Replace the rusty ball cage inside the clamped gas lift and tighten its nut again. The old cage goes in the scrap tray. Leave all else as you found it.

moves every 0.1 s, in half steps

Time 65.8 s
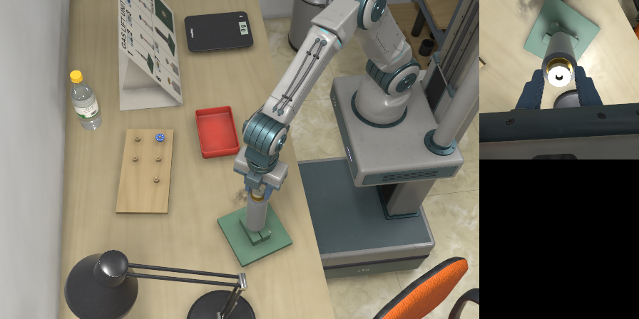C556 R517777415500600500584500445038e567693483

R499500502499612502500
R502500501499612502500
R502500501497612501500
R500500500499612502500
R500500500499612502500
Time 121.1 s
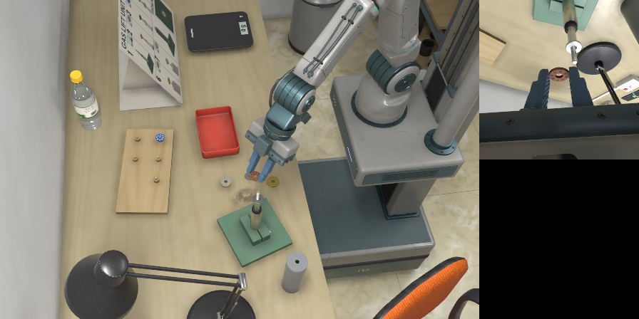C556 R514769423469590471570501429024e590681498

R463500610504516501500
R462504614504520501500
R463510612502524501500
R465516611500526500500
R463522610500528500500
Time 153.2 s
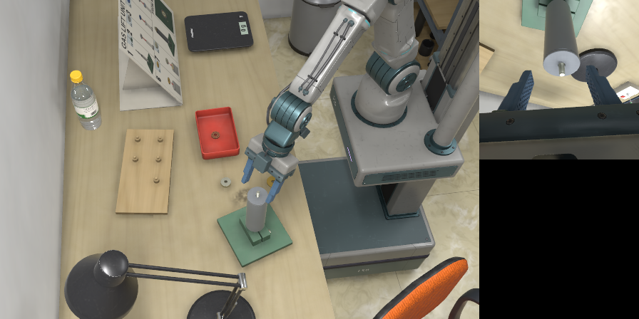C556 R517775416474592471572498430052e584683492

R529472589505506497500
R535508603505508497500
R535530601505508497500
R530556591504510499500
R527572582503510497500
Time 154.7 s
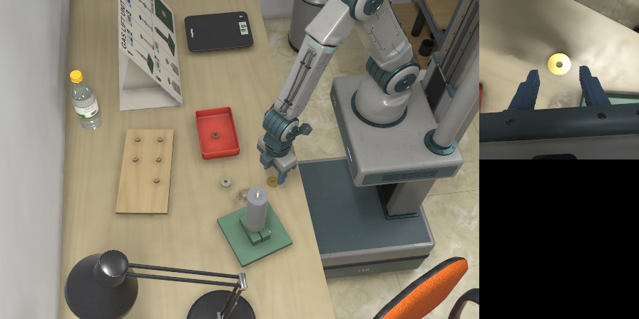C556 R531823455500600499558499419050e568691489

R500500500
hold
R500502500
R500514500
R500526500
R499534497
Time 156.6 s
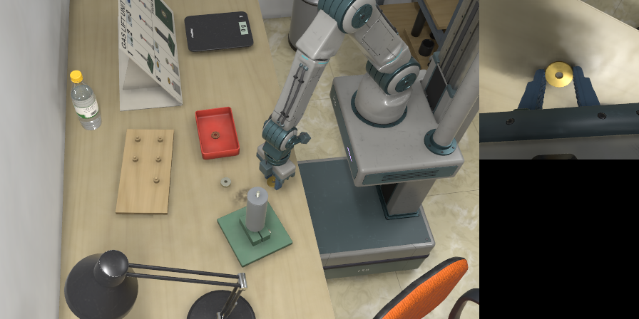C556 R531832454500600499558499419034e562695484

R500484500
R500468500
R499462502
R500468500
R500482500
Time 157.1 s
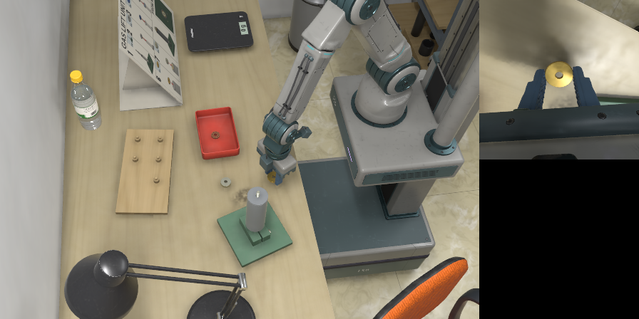C556 R531825455500600499558499419034e566692487

hold
hold
R500500500
R500496500
R498478499496500507500
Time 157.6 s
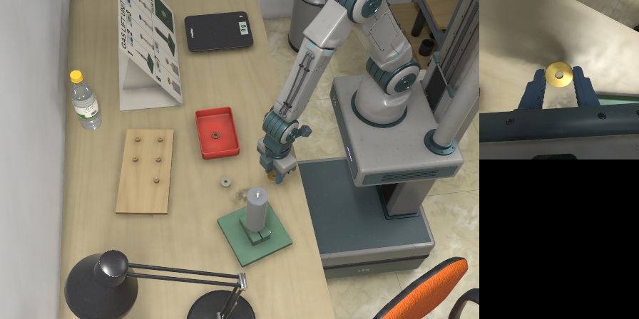C556 R531824454500600499558499419034e567691488

R497456497491500514500
R495426494485498520500
R492406491482496524500
R491394489481494526500
R490390484484494524500
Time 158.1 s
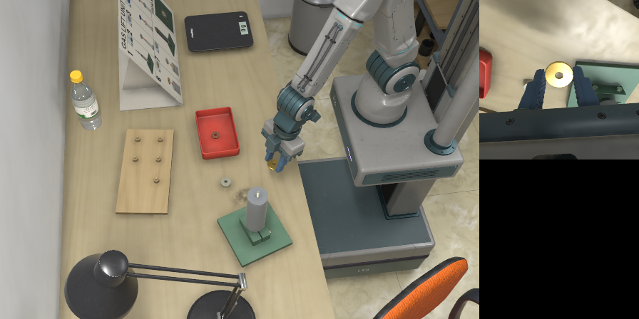C556 R529804453482597486560500420034e586682498

R488392477488492519500
R488394473492492512500
R487396467498490506500
R485400460503490499500
R483410447509492490500
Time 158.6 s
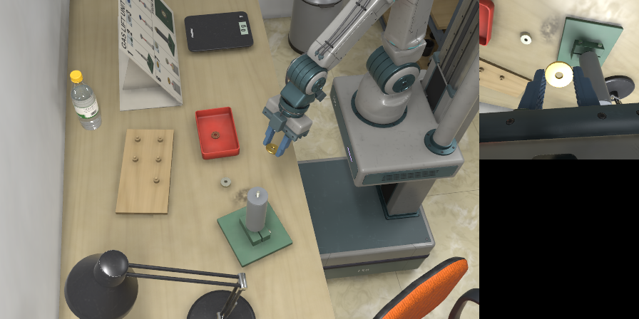C556 R526776445474594479566502425034e602678505

R481422435516492482500
R475438425520492475500
R474454416523494474500
R472476409520496477500
R473496412516496482500
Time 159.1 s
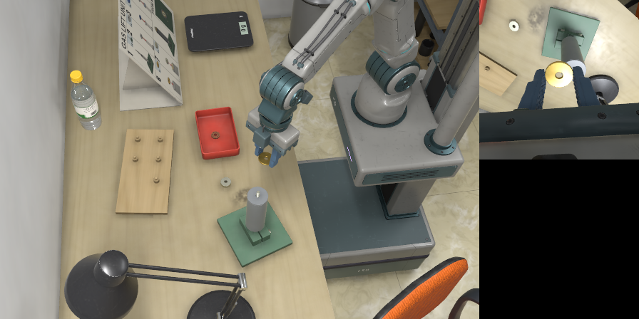C556 R520761425495600495571500430034e581684492

R479510435509498490500
R488518458506498495500
R495512482
hold
hold
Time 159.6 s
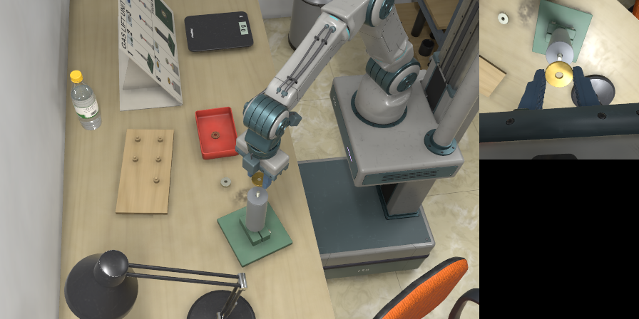C556 R517763415500600500572500431034e571690483

hold
R500520500
R500542500
R501556498
R501554498
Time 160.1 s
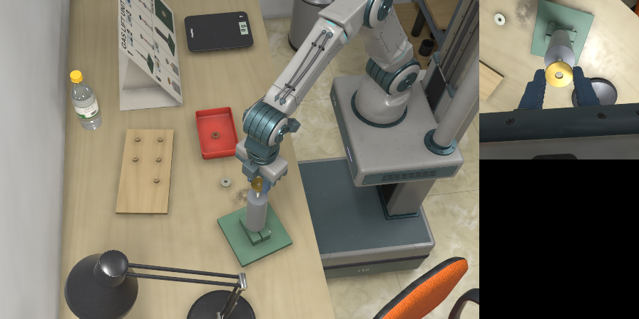C556 R517770415500600500572500431034e570691482

R502544501
R501528503
R499512502
R500504500
hold
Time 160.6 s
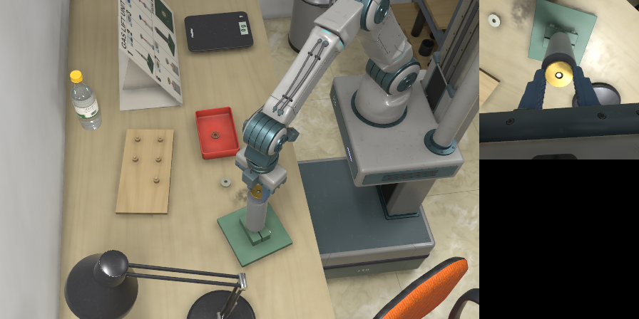C556 R517777415500600500572500431034e569692481

hold
R500512500
R500522500498500499514
R500518500500500500508
hold
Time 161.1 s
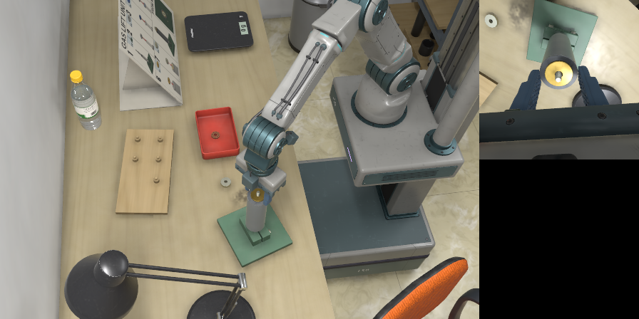C556 R517780414500600500572500431042e568693481

hold
R499500502
hold
hold
hold
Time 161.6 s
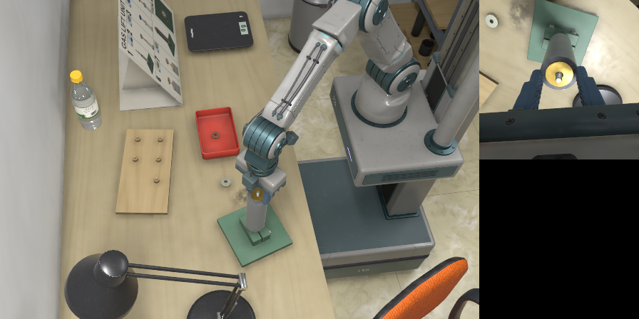C556 R517780415500600500572500431042e568693481

R500478500
R499456502497500501500
R489442513491502510500
R480446529484502518500
R467464550478504522500
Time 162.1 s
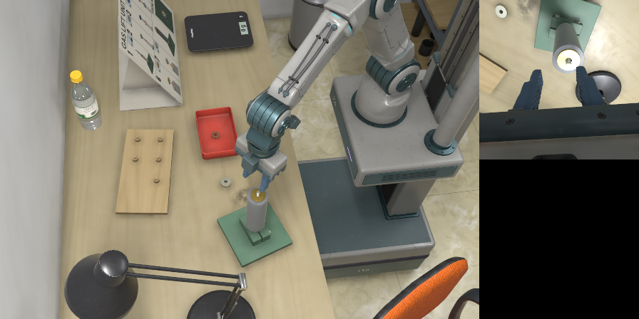C556 R515769419491599492572500430042e574688487

R458486566478506524500
R453508577480510525500
R451524581481512526500
R454544578487514521500
R460562573491516514500
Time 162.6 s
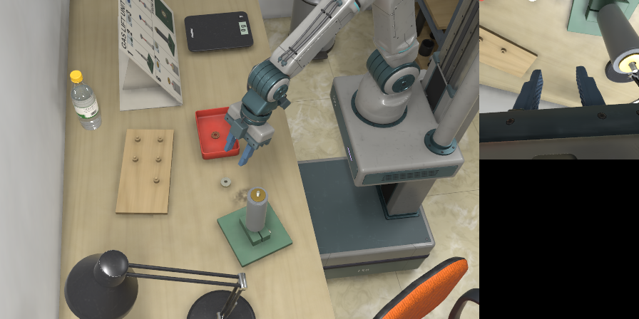C556 R502775439469593479563503423042e584682499

R468578561497518501500
R477588552502518492500
R485592539510516482500
R492590531513514473500
R497586522516512469500
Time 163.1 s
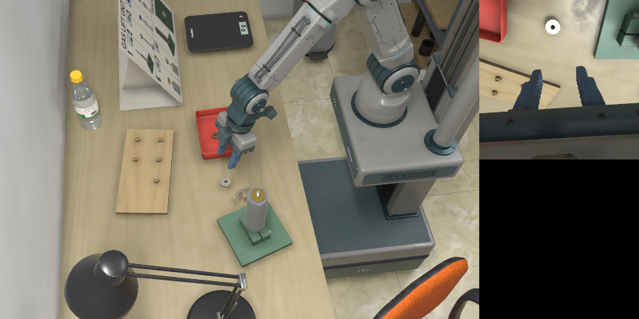C556 R497798450480597488551500414042e571687496

R500586519516510469500
R503588511515508473500
R503586509512506476500
R502570507507504485500
R501546503504502493500
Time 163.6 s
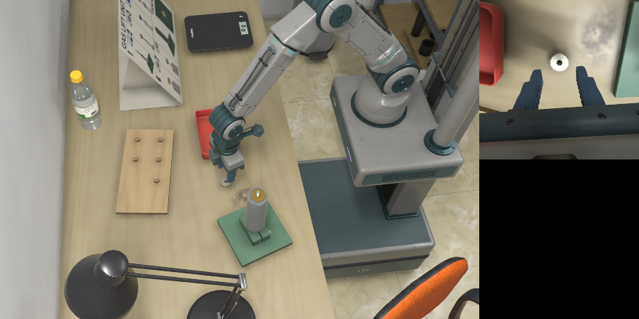C556 R498819453500600499546499411042e553700489

R502522501
hold
hold
hold
R499514497500502500500
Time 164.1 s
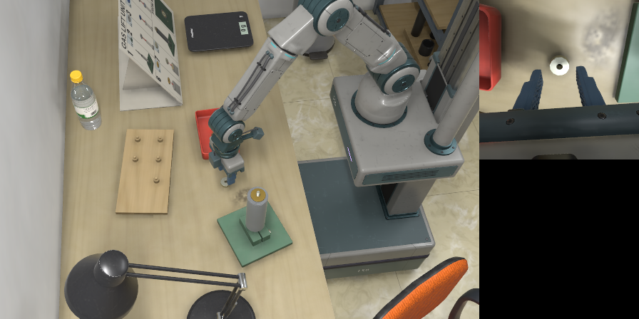C556 R498821453500600500546500411042e552701488

R497528497
R497536497500502500500
R500536500
R500528500
R500520500
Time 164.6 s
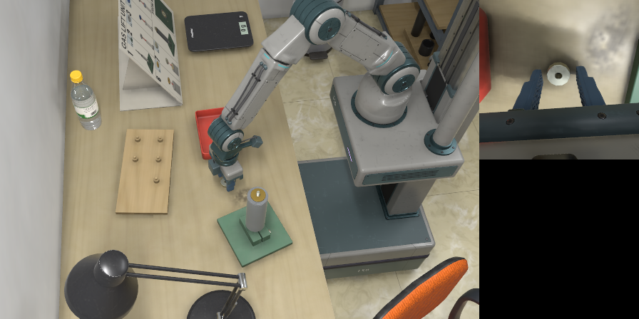C556 R498830452500600500545500411042e548706485

R500510500
hold
hold
R500500500500500500460
R500500500500500500460
R500500500500500500467
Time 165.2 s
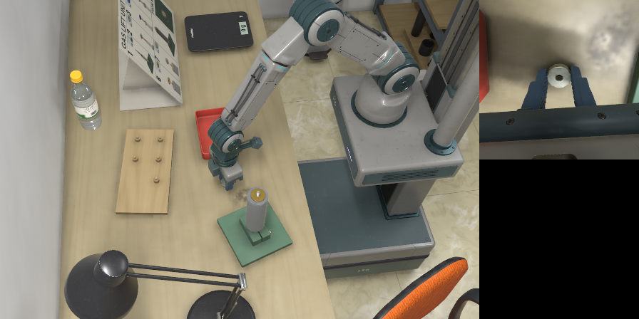C556 R498831452500600500545500411028e547706485

hold
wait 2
R500482500
R500466500
R500462500
R500470500
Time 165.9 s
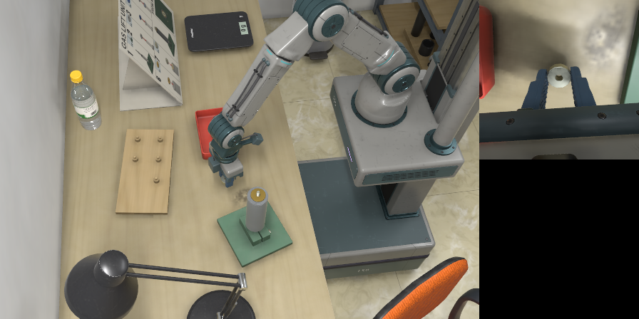C556 R498825452500600500545500411028e550704486

R500482500
hold
hold
hold
R498482499496500507500
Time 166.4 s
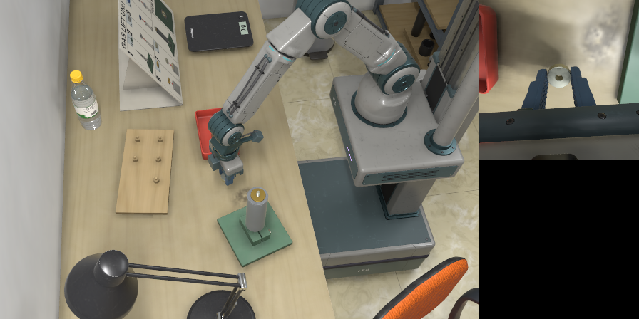C556 R498823452500600500545500411028e551703487

R496462499491498514500
R495438496489496522500
R495422494487492527500
R497410489487486529500
R500406487489482528500
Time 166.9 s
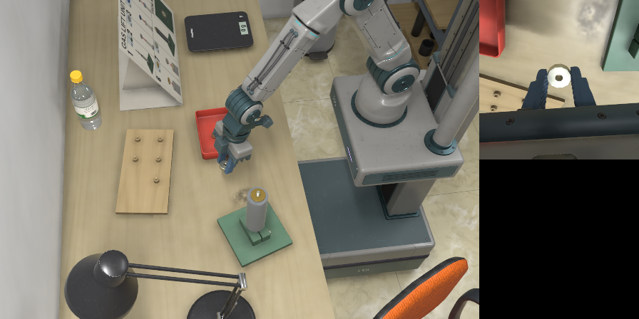C556 R497804451478597488552501414028e564691493

R501404484492478525500
R505400478495474523500
R508398473498472518500
R515402465503470511500
R521412459511470499500
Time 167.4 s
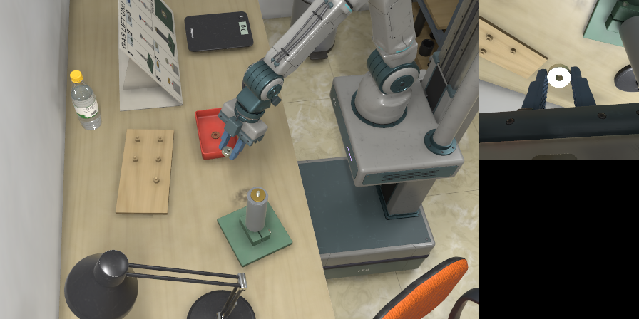C556 R499778444467592479571510430028e582683500

R527422454516470490500
R531436449516474482500
R536452446517478478500
R540466441520480475500
R541476435520482475500
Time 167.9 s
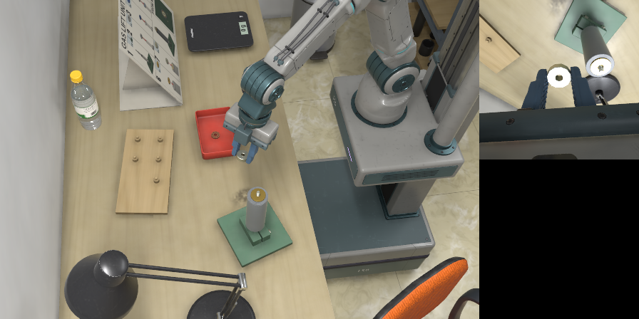C556 R509764429488599490586505449028e579684496

R543488430520486477500
R544498428516490482500
R533510441510494488500
R520516464
R509510484501498498500
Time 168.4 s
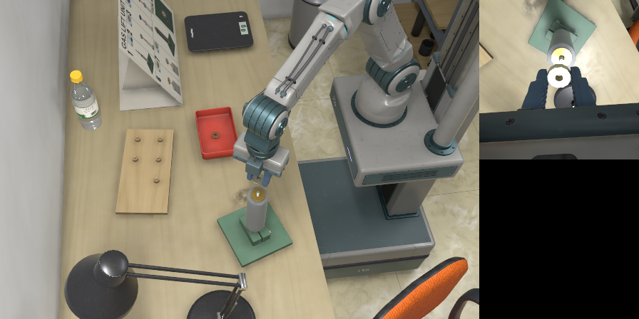C556 R517765415500600500589500455028e570690485

hold
R500500500
hold
hold
hold
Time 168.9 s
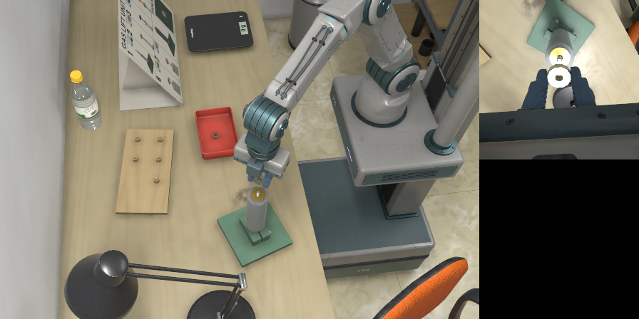C556 R517765415500600500590500456028e570691484

R502518501
R502538501
R500548500
R500544500
R500536500
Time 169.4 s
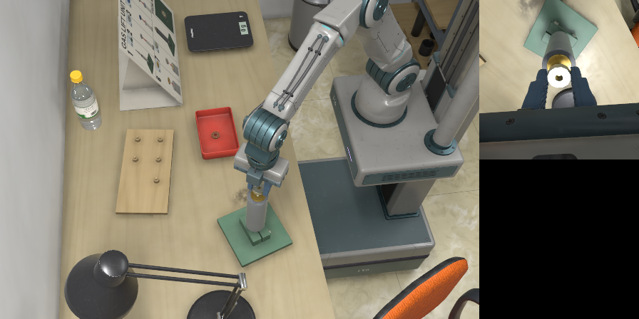C556 R518775415500600500590500456028e568692483

R500528500
hold
R500504500
hold
hold
R500502500500544500500
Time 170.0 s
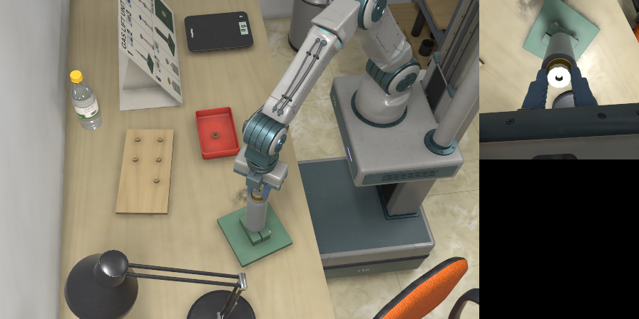C556 R517777415500600500588500453028e568692483

R500502500497586501500
R500502500497604501500
R500502500500606500500
R500502500500608500500
R500502500499608502500
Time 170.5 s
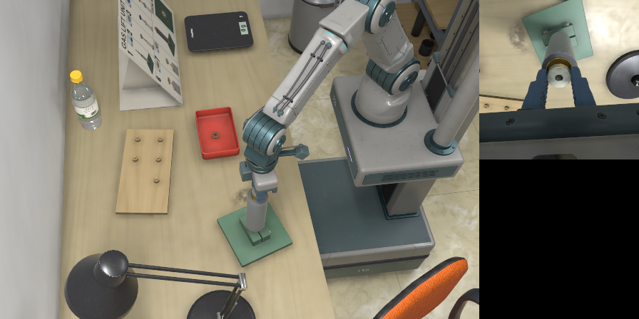C556 R517778415500600500513500401028e571692479

R500502500499606502500
R500502500500606500500
R500502500500606500500
R500502500499606502500
R500502500499606502500
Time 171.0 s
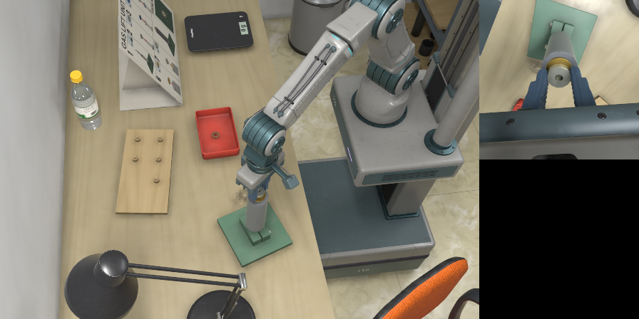C556 R517778415500600500425500433028e575692476

R500502500499606502500
R500502500499606502500
R500502500499606502500
R500502500499606502500
R500502500499598502500
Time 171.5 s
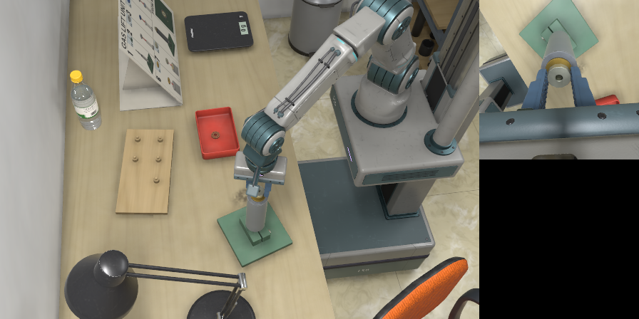C556 R517778415501600499403501523028e579692472

R500502500499562502500
hold
hold
hold
R500502500502500501515
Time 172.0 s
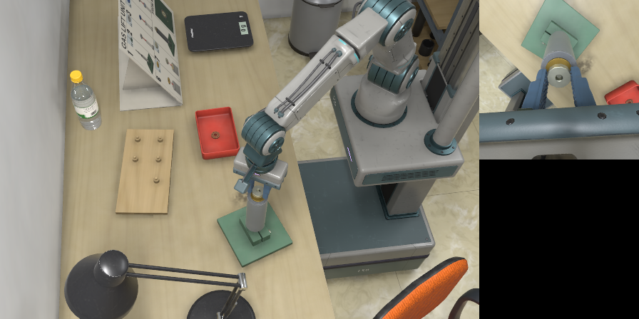C556 R517778415501600499409501541031e580692471

R500502500502500501510
hold
hold
R500498500499474502500
R500500500500432500500
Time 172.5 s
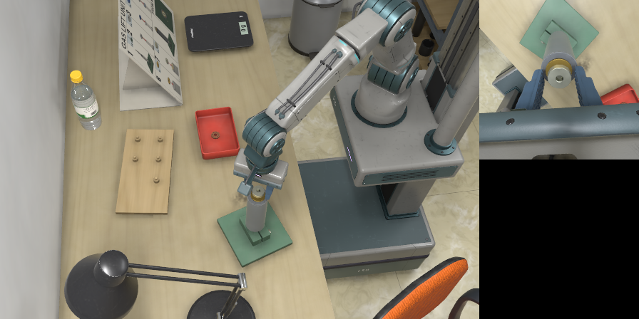C556 R517778414500600500404500528038e580692471

R500500500500400500500
R497500501500388500500
R500498500501388498500
R500498500501388498500
R500500500501388498500
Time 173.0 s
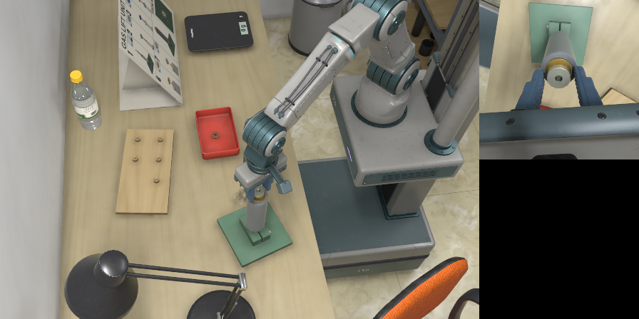C556 R517778414500600500425500434038e576692475

R499500502501388498500e479500521
R499498502500388500500
R499498502500388500500
R502498501501388498500
R501500498501388498500
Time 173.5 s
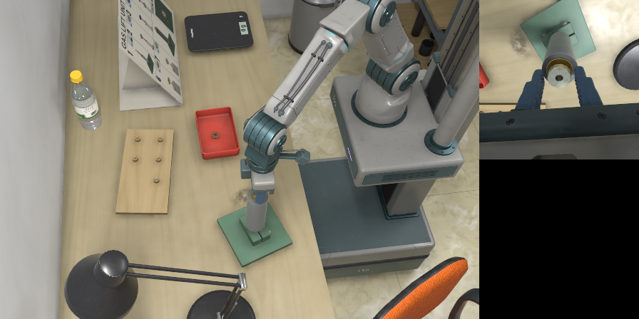C556 R517777415500600500518500402038e572692479

R498500499501388498500
R500500500501388498500
R499500502500388500500
R499500502500388500500
R500498500500388500500
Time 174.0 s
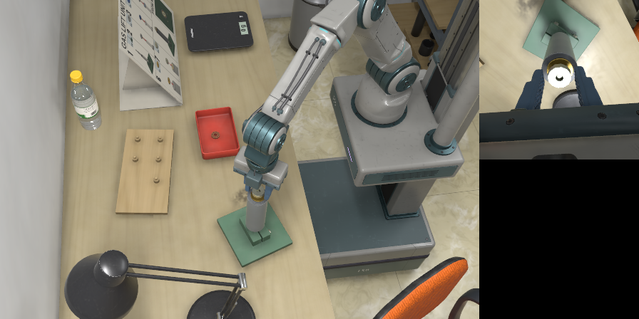C556 R517777415500600499593500464038e567692483

R500498500502388501500
R500500500503388499500
R500500500501388498500
R498500499501388498500
R499498502500386500500
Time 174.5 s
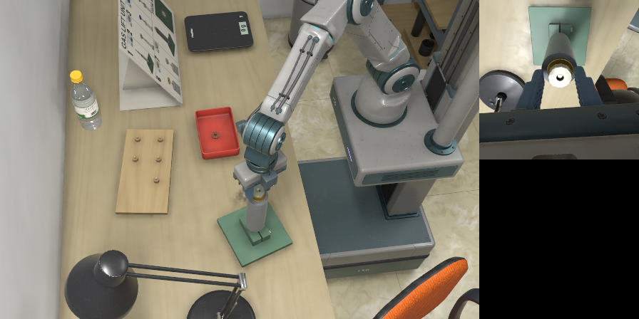C556 R517777415500600500579500562038e562694487

R500500500500386500500
R500500500500388500500
R500500500501388498500e471514520
R500500500503388499500
R499500502502388501500
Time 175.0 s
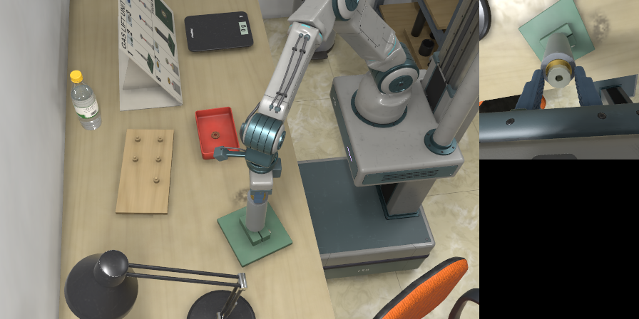C556 R517777415500600500488500599038e555697492

R502498501500388500500
R500498500501414498500
R498500499501456498500
hold
R502500501
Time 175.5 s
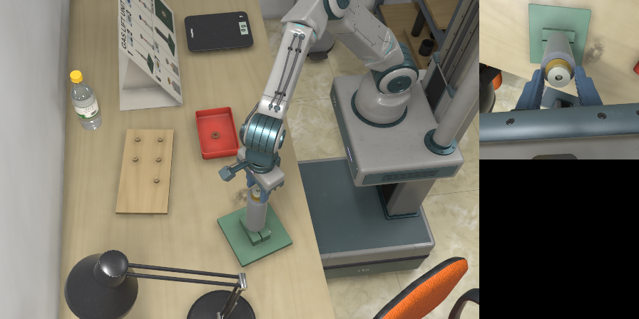C556 R517777415500600500441500581038e551700494

R502500501500502500462
R500500500
hold
hold
R499500502500524500500
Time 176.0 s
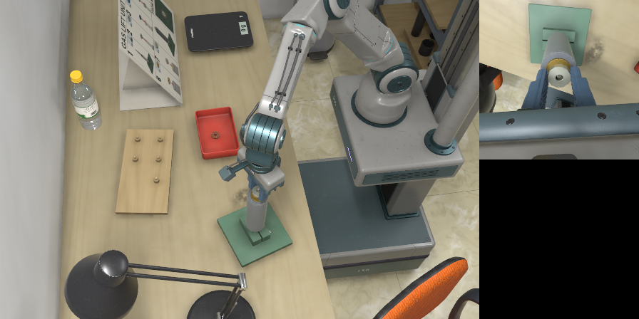C556 R517777415500600500443501582028e551700494

R499500502499568502500
R499500502499600502500
R500500500499612502500
R500500500499612502500
R500500500499612502500
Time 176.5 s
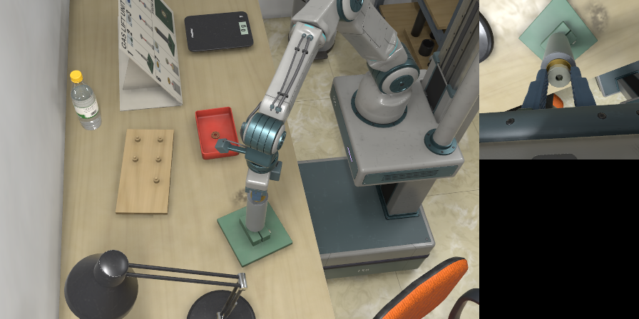C556 R517777415500600500530500595028e557696490

R500502500497612501500
R500502500497612501500
R500502500499612502500
R500502500499614502500
R501502498499614502500
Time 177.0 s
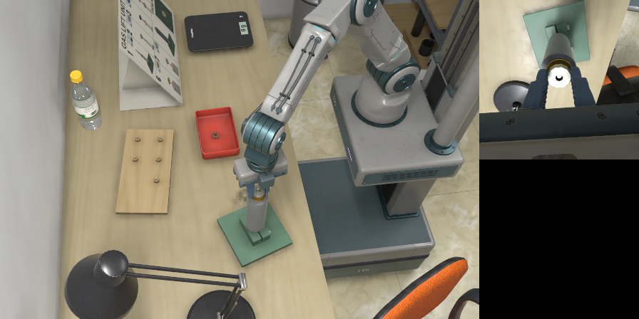C556 R517777415501600500597499523028e564693486

R499502497499612502500
R499502497499612502500
R498502499499612504500
R498502499499612504500
R498502499499612502500
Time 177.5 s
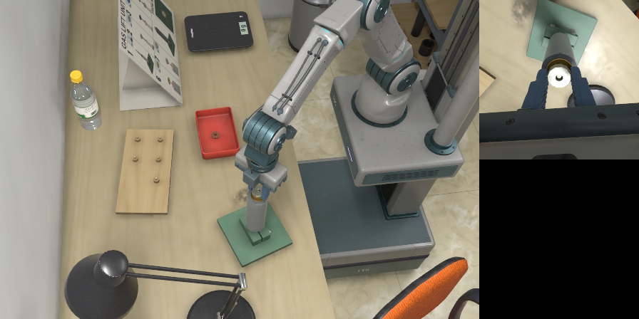C556 R518777415501600499570499429028e569692482

R496502499499612502500
R496502499499612502500
R496502499499612502500
R498502499501612503500
R498502499501614503500
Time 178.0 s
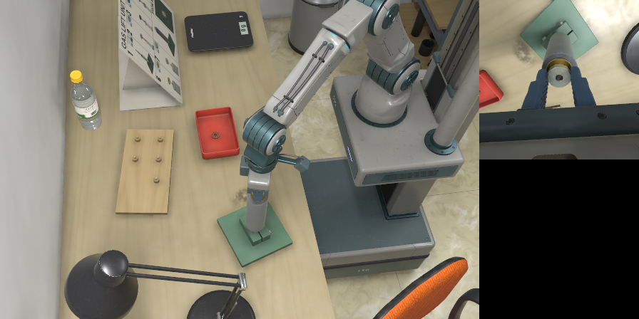C556 R518777415501600499475500403028e573691478

R497502501499614502500
R497502501499612502500
R497502501499612502500
R497502501499612502500
R497502501501612503500
